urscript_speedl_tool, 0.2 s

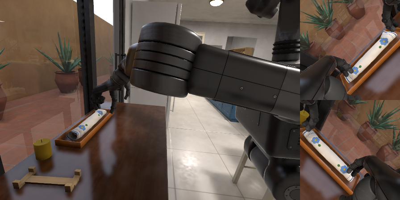R -157 219 767, -9 100 1, -99 -9 -10, 53, tips 15 13 124, 24 80 126, 6 80 126, -10 40 66, -21 39 60. L -179 218 570, -10 100 1, 95 10 -31, 53, tips 15 -13 125, 24 -81 126, 6 -80 125, -10 -40 66, -22 -40 59. Base. Camera 1145, 2 28 96, 100 -6 0

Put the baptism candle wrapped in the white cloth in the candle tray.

speedl(in_tool([0.000, 0.000, 0.000, 0.00, 0.00, 0.00]), a=5) # right
rq_move(116) # right
set_thumb([0.000, 0.000, 0.000]) # right
set_index([0.000, 0.000, 0.000]) # right
set_middle([0.000, 0.000, 0.000]) # right
set_ring([0.000, 0.000, 0.000]) # right
set_little([0.000, 0.000, 0.000]) # right
speedl(in_tool([-0.002, 0.006, 0.000, 0.00, 0.00, 0.00]), a=5) # left
rq_move(116) # left
set_thumb([0.000, 0.000, 0.000]) # left
set_index([0.000, 0.000, 0.000]) # left
set_middle([0.000, 0.000, 0.000]) # left
set_ring([0.000, 0.000, 0.000]) # left
set_little([0.000, 0.000, 0.000]) # left
set_base([0.000, 0.000, 0.00])
